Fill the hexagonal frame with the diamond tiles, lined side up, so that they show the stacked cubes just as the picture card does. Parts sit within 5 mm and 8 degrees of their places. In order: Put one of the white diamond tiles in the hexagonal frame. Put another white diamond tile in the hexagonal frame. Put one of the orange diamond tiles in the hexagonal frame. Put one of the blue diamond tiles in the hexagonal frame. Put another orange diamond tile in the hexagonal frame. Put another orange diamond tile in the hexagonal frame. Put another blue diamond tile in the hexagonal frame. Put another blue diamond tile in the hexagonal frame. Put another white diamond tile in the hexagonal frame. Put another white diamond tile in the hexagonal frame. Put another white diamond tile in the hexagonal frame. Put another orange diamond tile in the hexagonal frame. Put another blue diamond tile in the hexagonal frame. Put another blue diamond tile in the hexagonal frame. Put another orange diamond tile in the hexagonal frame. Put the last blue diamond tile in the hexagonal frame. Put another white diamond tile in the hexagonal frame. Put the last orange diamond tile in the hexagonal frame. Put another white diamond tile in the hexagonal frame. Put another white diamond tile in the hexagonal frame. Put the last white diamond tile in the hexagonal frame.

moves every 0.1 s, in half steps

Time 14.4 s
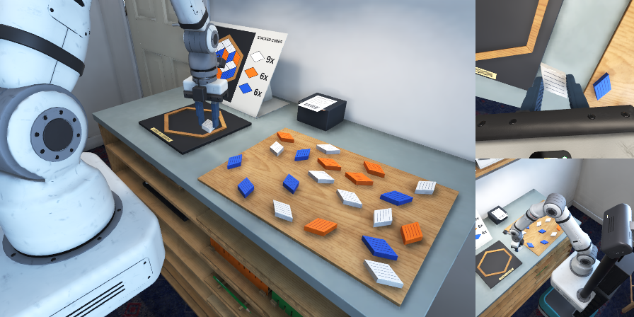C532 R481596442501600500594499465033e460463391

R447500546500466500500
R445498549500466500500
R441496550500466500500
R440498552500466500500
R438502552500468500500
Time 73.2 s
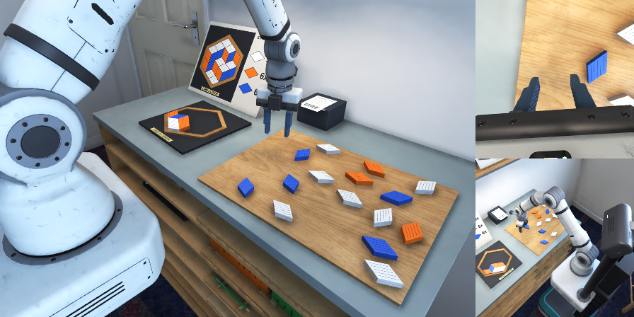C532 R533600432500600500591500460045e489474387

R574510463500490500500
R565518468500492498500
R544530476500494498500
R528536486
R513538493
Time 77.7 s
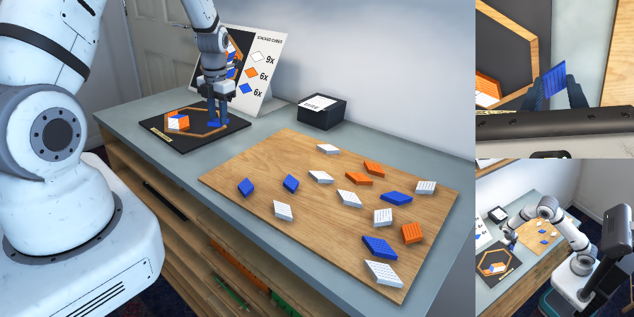C532 R488599453501600499574499433033e463470398

R425502533500512502500
R433504531500510500500
R442508527500508500500
R451512521500506502500
R461516517500506502500
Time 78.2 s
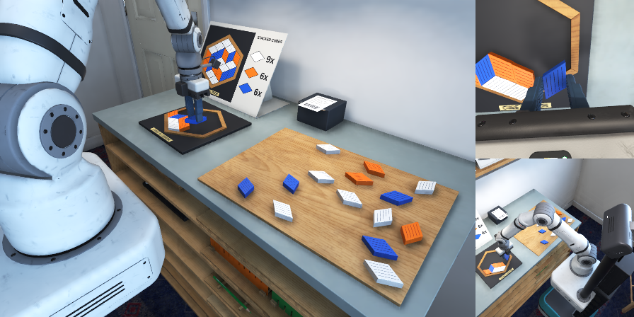C532 R469601462500600499566499425033e455472403

R474520512
R485522507
R492518502
R496510501
hold
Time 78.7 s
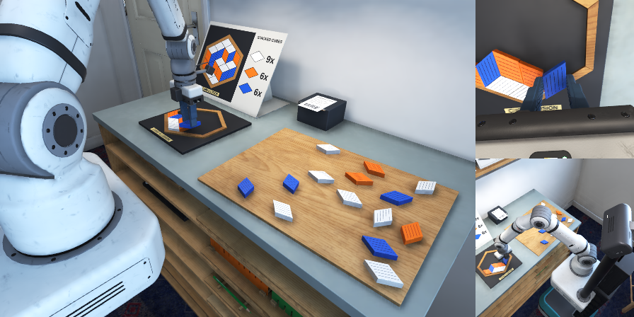C532 R465606464500600499565500424033e453475407

hold
hold
R500502500
R500504500
R500508500
R500510500
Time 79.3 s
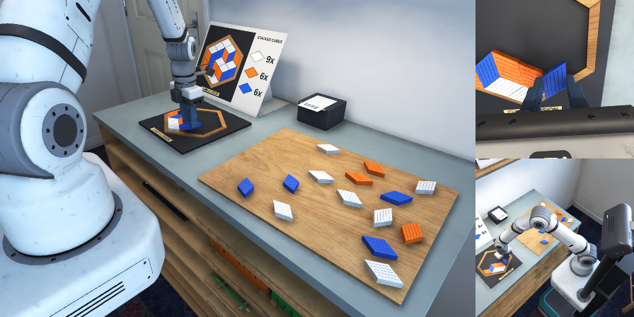C532 R465607464500600499565500424033e453476407

R500510500
R500510500
R500508500
R500506500
R498504500
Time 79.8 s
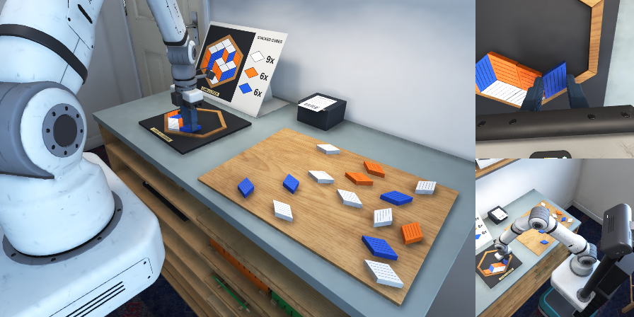C532 R465609464500600499565500424033e453478408

R498502498
R498500498
hold
hold
R500500500500500500508
hold
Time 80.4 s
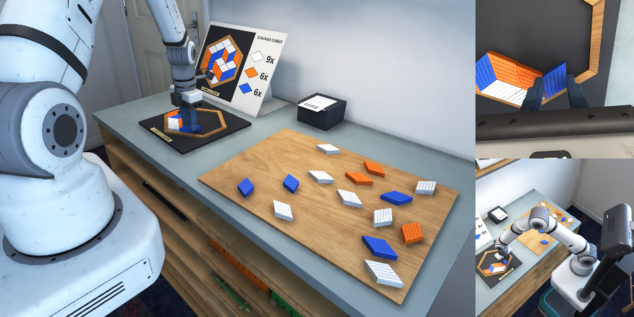C532 R465609464500600499565500424037e453478409

hold
hold
hold
hold
R500492500
R500484500500500500504
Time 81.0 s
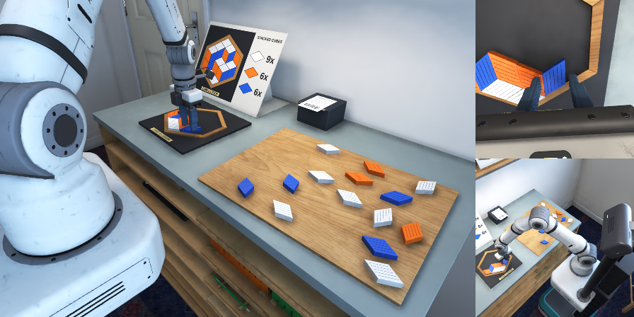C532 R465609464500600499565500424041e453477408

R501472496
R506464489
R519466467500498500500
R533474444500496500500
R543484425500494500500
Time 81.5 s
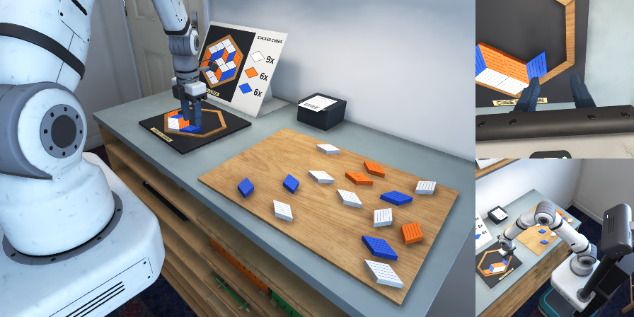C532 R470601455500600500567500426045e454470401

R550490418500492500500
R554496410500492500500
R556500408500492498500
R556500408500490498500
R556500408498490500500
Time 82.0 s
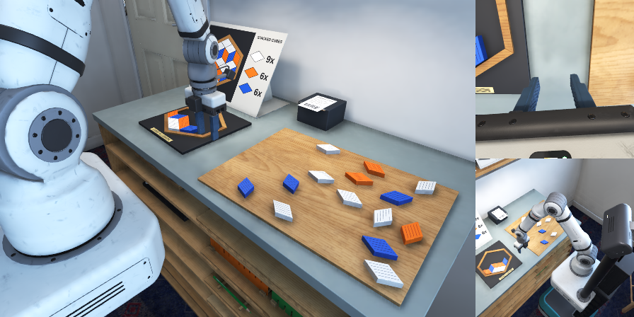C532 R484600430500600500573500431045e463462389

R556500408498490500500
R556502408500490498500
R554502408500490498500
R554500410498492500500
R553502415498492500500
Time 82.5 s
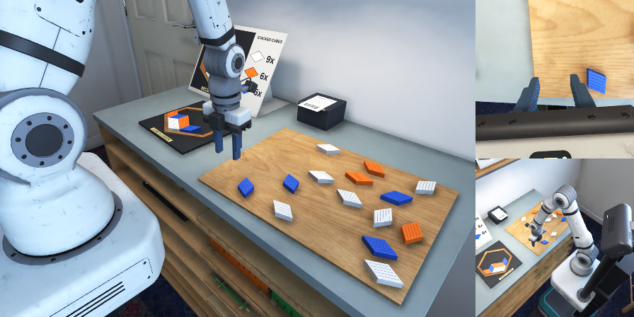C532 R498601406500600500578500438045e472458377

R549506422500494498500
R540510430500494498500
R534516441
R526528460
R515536474498498500500
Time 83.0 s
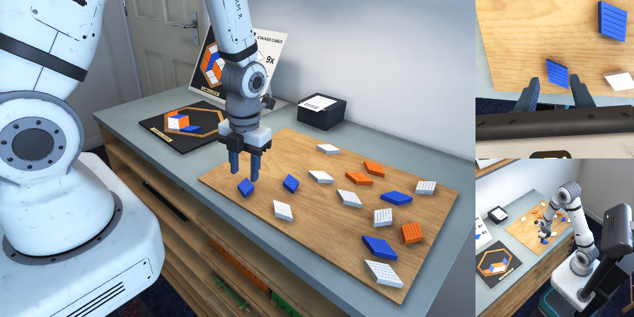C532 R507604391500600500581500441045e481459370

R506536489
R502530498
R500520500
R500512500
hold
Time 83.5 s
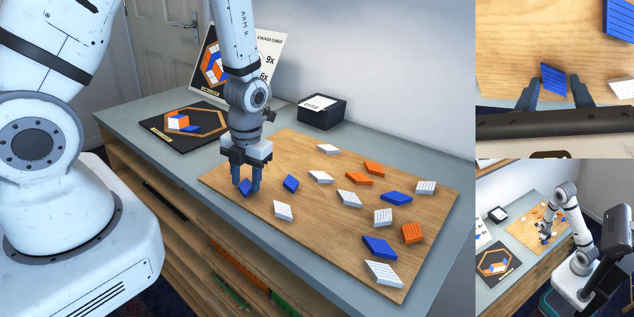C532 R508612389500600499581500442045e487464373

R500502500
hold
hold
R500498500500500500497
hold
R500500500500500500497
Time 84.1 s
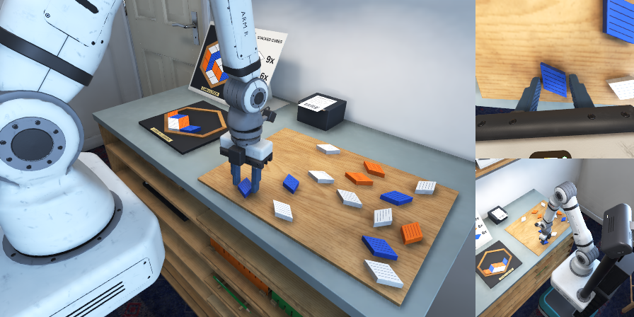C532 R508612389500600499581500442040e487464373

hold
R500500500500500500497
hold
R500500500500500500497
hold
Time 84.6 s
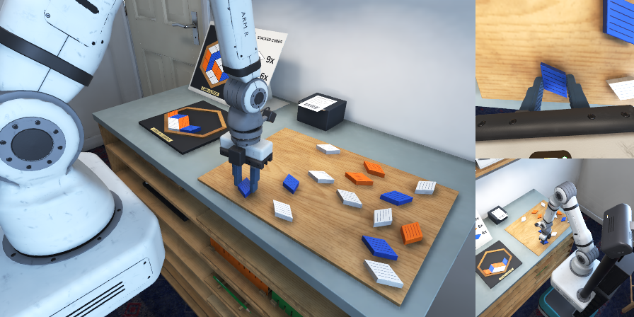C532 R508612389500600499581500442034e487464373

R500500500500500500497
hold
R500500500500500498497
hold
R500500500500500500497
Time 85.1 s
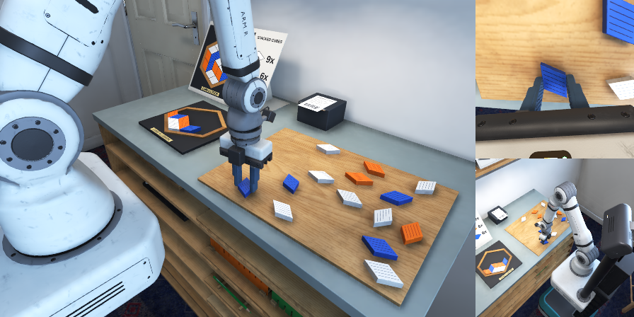C532 R508612389501600499581499442033e487464373

hold
hold
R500494500
R500484500
R498472500
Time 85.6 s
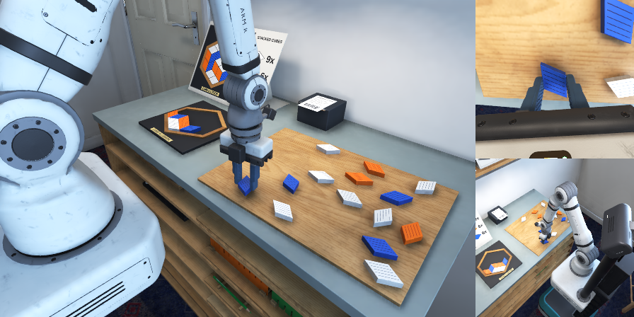C532 R508610389500600499581499441033e486463373

R497462505500504500500
R488458521500512500500
R480458539500520500500
R472468557500528500500
R467482566500532500500
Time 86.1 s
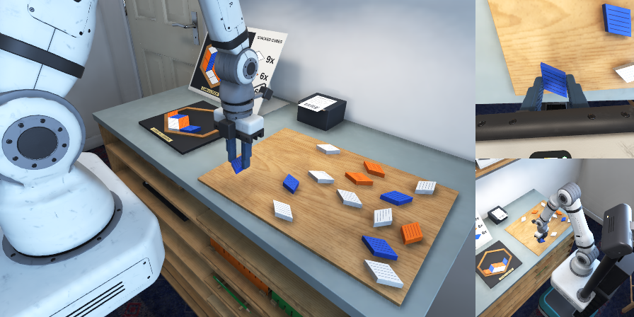C532 R504600397501600499572499431033e476457371

R468492568500534500500
R470496568502536502500
R469498564502536502500
R468500562500536500500
R468500562500536500500
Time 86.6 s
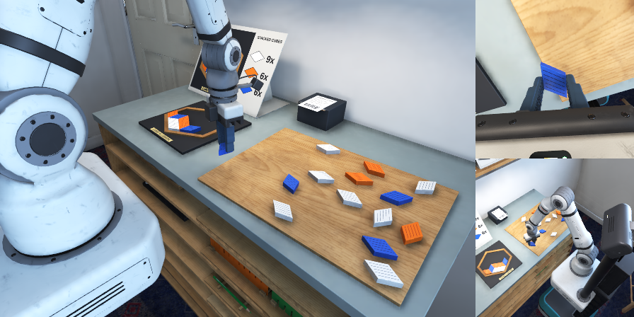C532 R494599417501600499542499409033e470459380

R470500560500536500500
R472500559502536502500
R472500559502534502500
R470500560500534500500
R468500562500536500500
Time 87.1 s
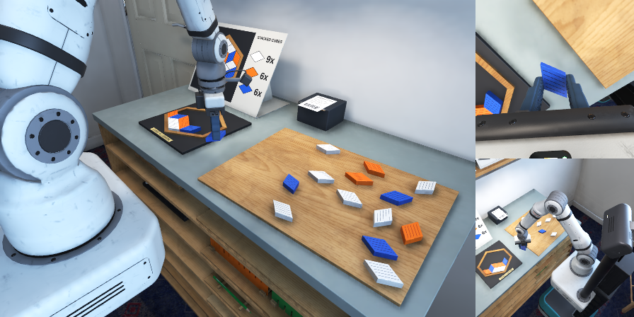C532 R488599432500600499514499401033e465462388

R469498564500536500500
R470498562502534500500
R470500562502532500500
R470504560500530502500
R473506557500526502500
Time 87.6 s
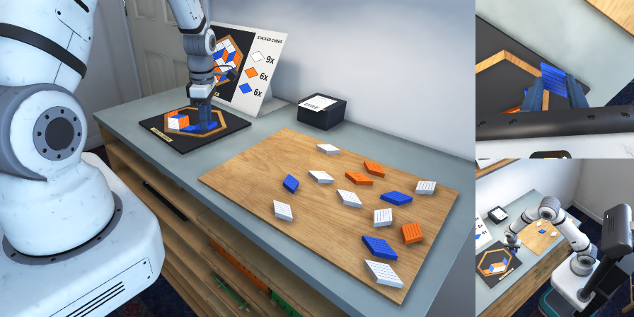C532 R479600450500600499480499402033e460467396

R477508552500522500500
R477512544502518500500
R479516537502516500500
R488520527500510500500
R493520516500504500500
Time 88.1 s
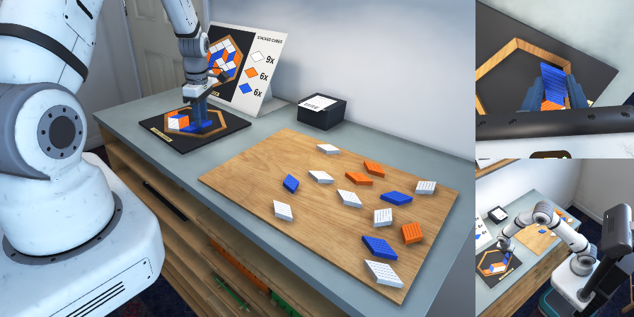C532 R474604460500600499467499406033e458473404

R497516507
R498510502
hold
R500502500
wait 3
R500502500
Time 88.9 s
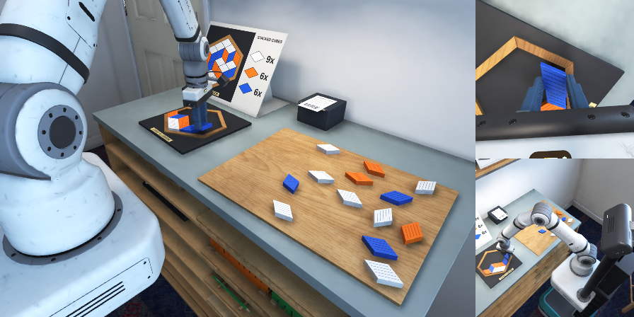C532 R474606461500600500467500406033e458475405

R500506500
R500508500
R500510498
R500510498
R498508498
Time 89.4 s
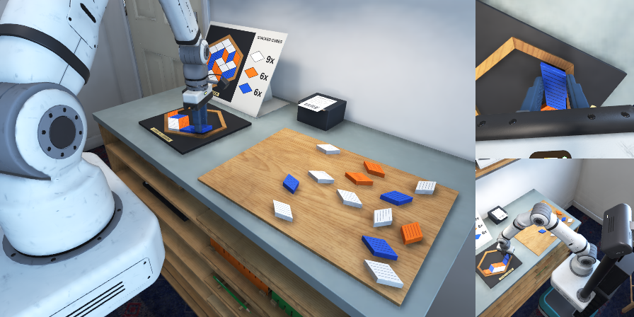C532 R474608461500600500467500406033e458477406

R498506500
R498504500
R498502500
hold
hold
hold
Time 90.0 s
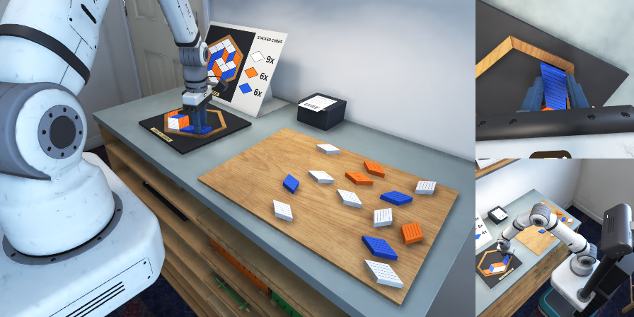C532 R473609461500600500467500406033e458477407

R500500500500500500508
hold
hold
hold
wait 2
R500492498
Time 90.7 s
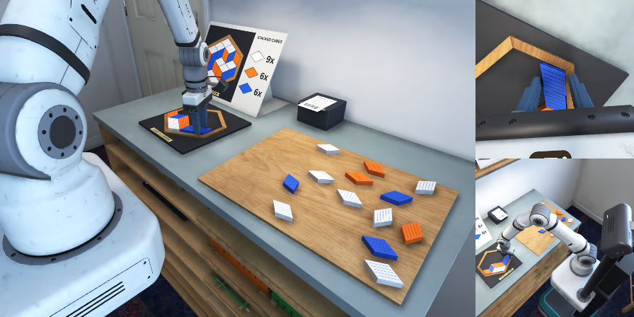C532 R473610461500600500467500406041e458477407

R502484498500500500504
R505472497
R513464495500498500500
R537464490500496500500
R562472483500494500500
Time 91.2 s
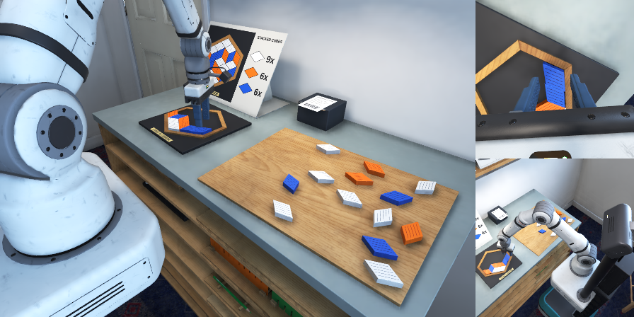C532 R477602460500600500468500405045e459473403

R583484476500492500500
R594492471500490500500
R602498470500490500500
R604500471500488500500
R604500469500488500500
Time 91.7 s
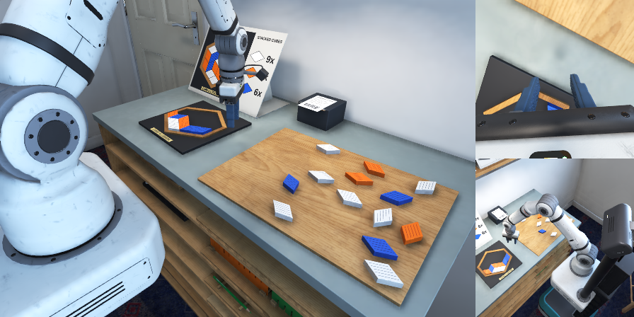C532 R502600452499600500477500403045e473473397

R602498470500488498500
R602500470500486498500
R600502470500486498500
R602502470500486500500
R602500470500486500500
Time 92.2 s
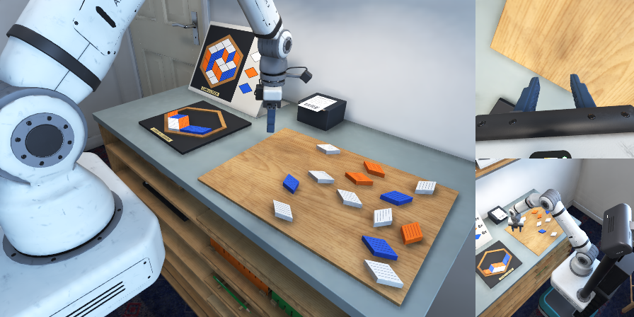C532 R530600443499600500489500401045e487478392

R602498470500488498500
R600500470500488498500
R594502471500490500500
R588506473500492500500
R579510477500492498500
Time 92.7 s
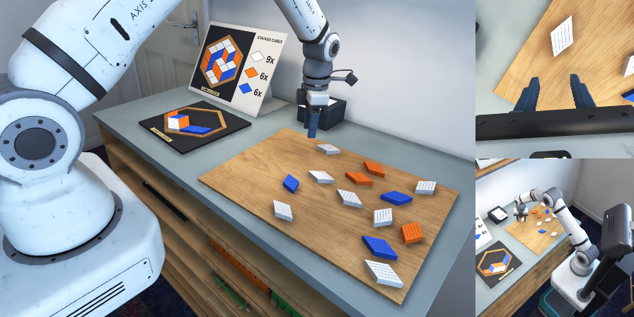C532 R556601435499600500500500400045e501486387

R566518482500494498500
R546528488
R529536492500498500500
R513536495
R503530497
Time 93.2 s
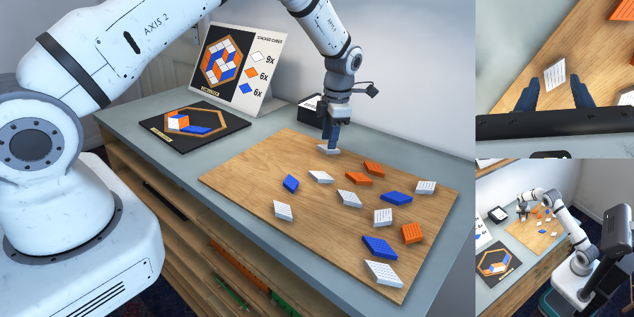C532 R567608432499600500503500400045e508495387

R500520500
R500512500
R500506500
hold
hold
R498500500500500500497
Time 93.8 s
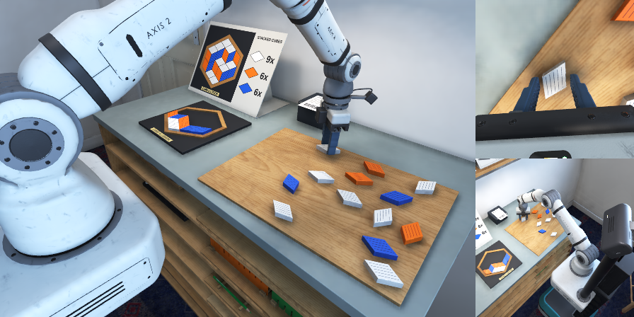C532 R567612432500600500503500400045e509497387

hold
R500498500
R500498500500500500497
hold
R500500500500500500497
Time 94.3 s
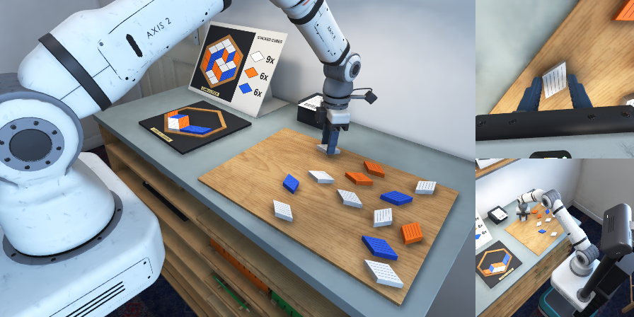C532 R567612432500600500503500400036e509497387

hold
R500500498500500500497
hold
R500500500500500500497
hold
R500500500500500500497
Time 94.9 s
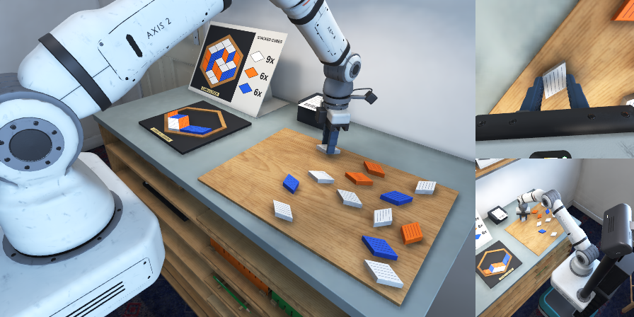C532 R567612432500600500503500400033e509497387

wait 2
R500492500
R500484500
R498472500
R492460502
R475454509500504500500
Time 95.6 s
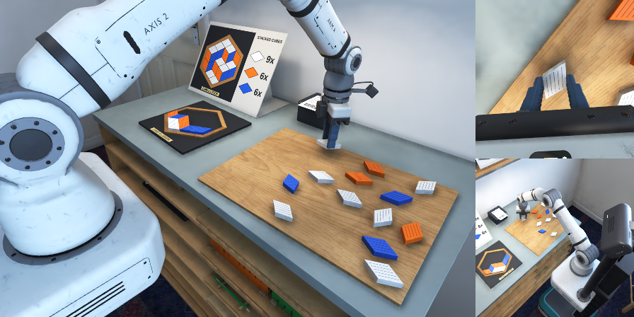C532 R566606432500600500503500400033e507493386

R455458518500506500500
R430470527500506500500
R413482533500508500500
R404490537500510500500
R404496539500510500500
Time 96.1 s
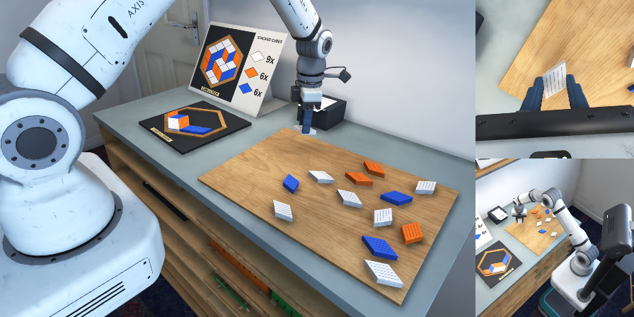C532 R548599440500600500496500400033e496483389

R402498540500510500500
R402500538500510502500
R402500538500512502500
R404500537500512500500
R404500537500512500500
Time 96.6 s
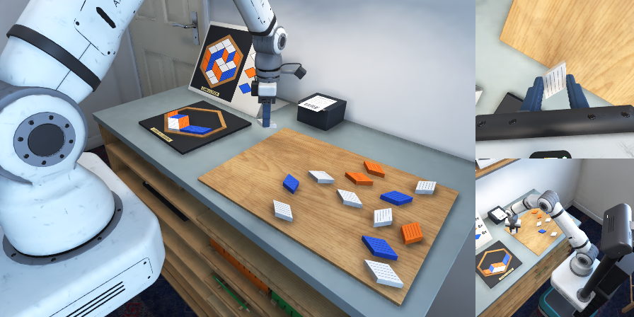C532 R522599451500600500486500401033e482477396

R402500538500512502500
R402498538500512502500
R404498537500510500500
R404500537500510500500
R404502537500510502500
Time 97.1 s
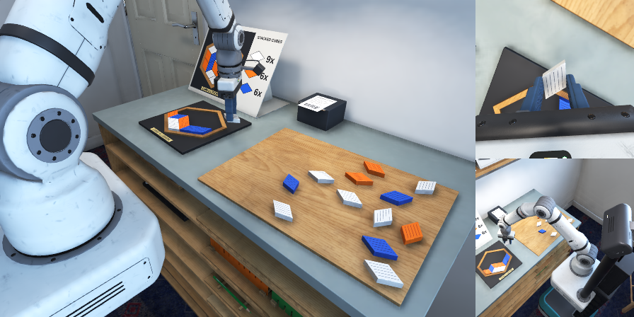C532 R498599460500600500476500403033e468475401

R410502536500510502500
R417500534500508500500
R426502528500506500500
R436506524500506500500
R447512522500504502500
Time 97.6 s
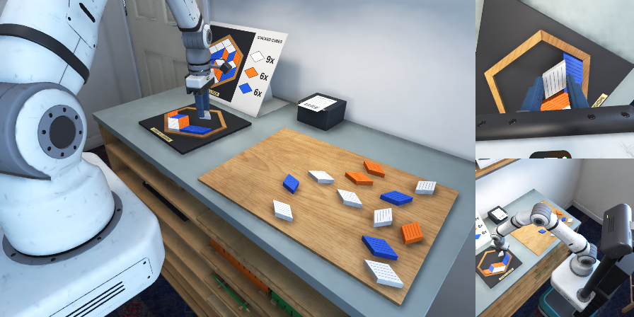C532 R476600469500600499469500405033e457476406

R457516518500502502500
R472520510
R483520506500502500500
R492518502
R496512501
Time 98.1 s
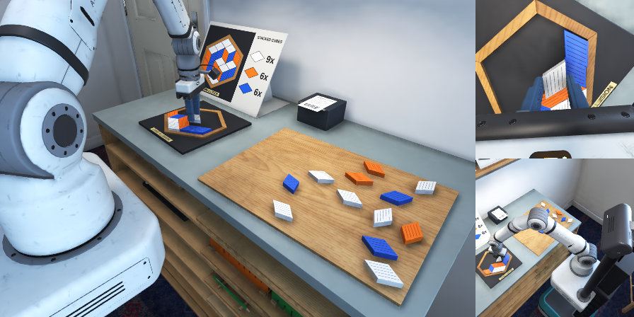C532 R467605473500600499467499406033e454480410

hold
R500500500
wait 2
R502500500
R502502500
R500506500
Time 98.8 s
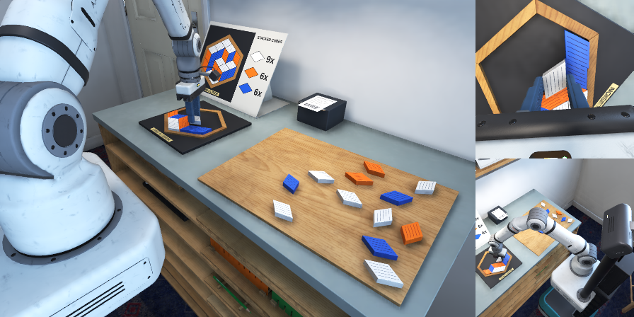C532 R467606473500600499467499406033e454480411

R500510500
R500512500
R500512500
R500508498
R498504498
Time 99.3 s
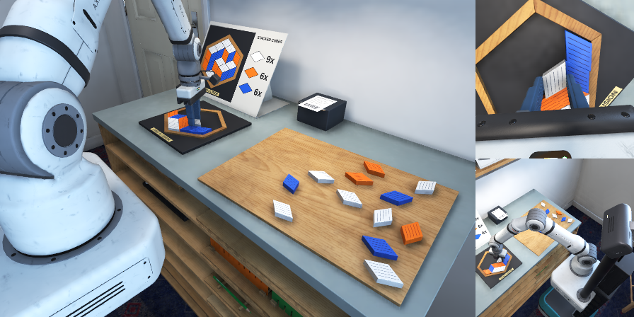C532 R467609473500600499467499406033e454482412

R497502497
R499502496
R499500496
hold
hold
R500500500
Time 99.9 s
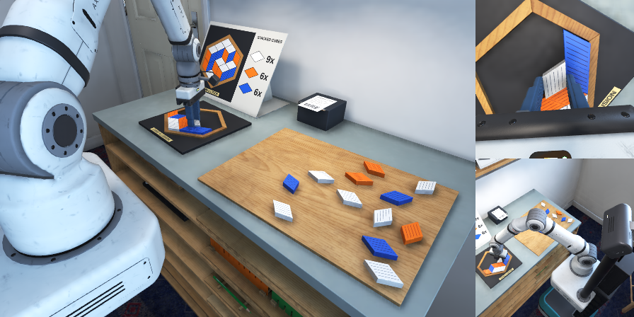C532 R467609472500600500467499406033e454482412

R500500500500500500508
hold
hold
hold
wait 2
R500494500
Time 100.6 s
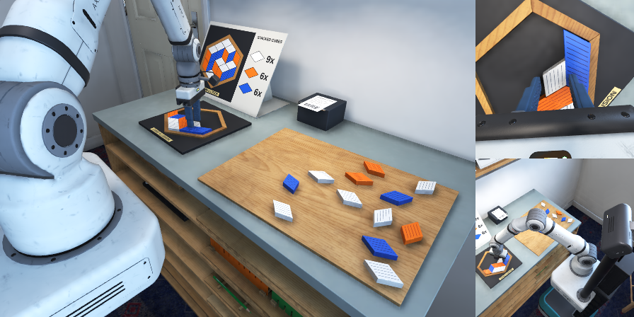C532 R467609472500600499467499406041e454482412

R500486500
R502472498
R508464492500498500504
R526466478
R543474464500498500500
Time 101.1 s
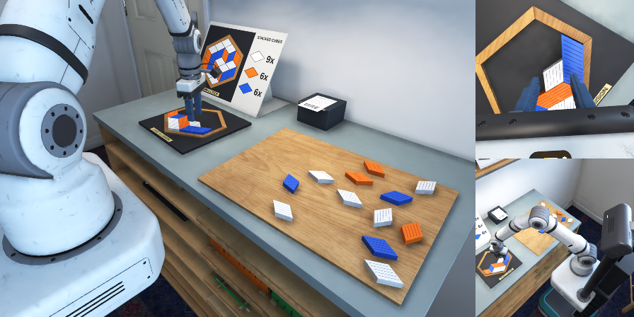C532 R469603470500600500467500405045e455477408

R561482452500496500500
R574490443500494500500
R580494436500494500500
R582498433500494500500
R580500434500494500500
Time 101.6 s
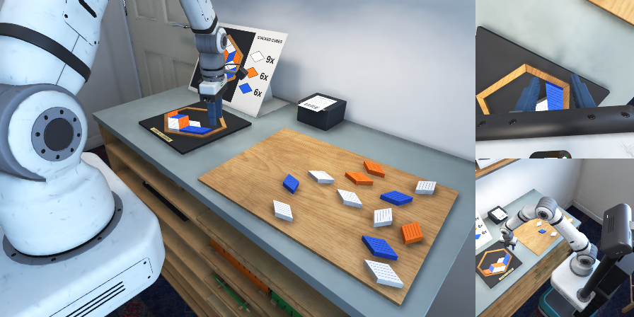C532 R486600456499600500471500404045e465471399

R580502434500494498500
R580500436498494498500
R578498436498492500500
R578500434500492500500
R580502434500492498500
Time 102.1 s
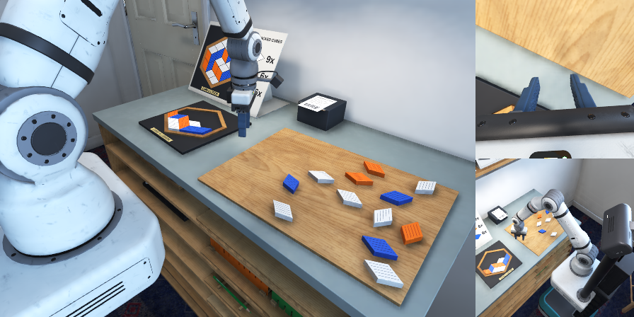C532 R509600436499600500478500402045e477469389

R580500436500494498500
R578500436500494500500
R578498436500494500500
R578500436498492498500
R578500436498494498500
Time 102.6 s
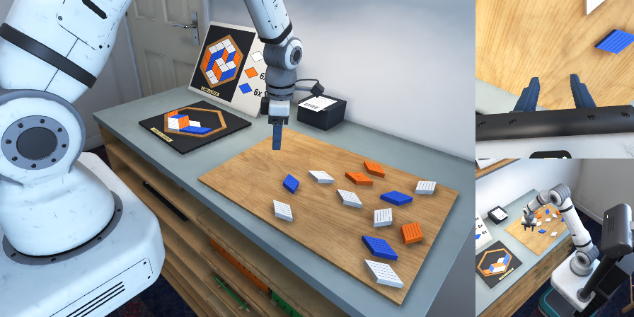C532 R529600420499600500484500401045e489469380

R578502436500494500500
R573502439500494500500
R566504447
R556512455500498498500
R549520461500498498500
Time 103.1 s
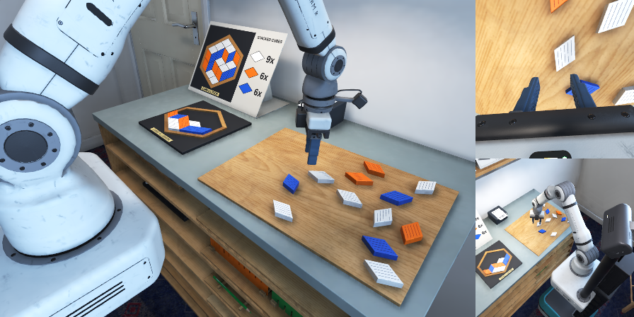C532 R548601404499600500489500401045e499472371

R533528472
R519534484500498500500
R507534492
R503528497
R502520500
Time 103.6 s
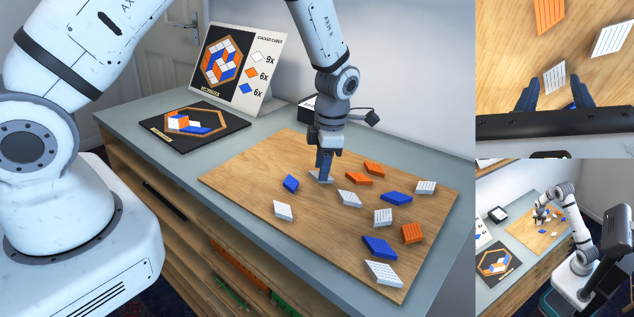C532 R554610399499600500490500400045e505478371

R500512500
hold
hold
hold
R500500500
R500500500500500500497
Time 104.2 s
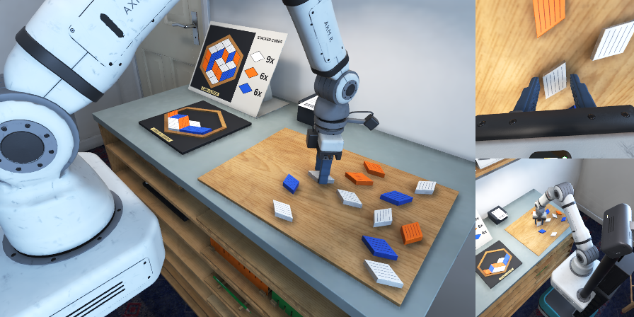C532 R554612399500600500490500400045e506479371

hold
R500500500500500500497
hold
R500500500500500500497
hold
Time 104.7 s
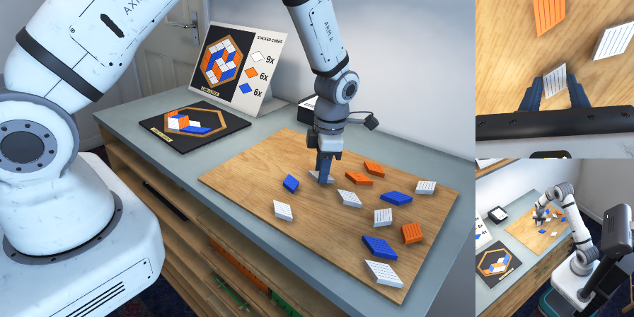C532 R554612399500600500490500400037e506479371

R500498500500500500497
hold
R500500500500500500497
hold
R500500500500500500497
hold
R500498500500500500497
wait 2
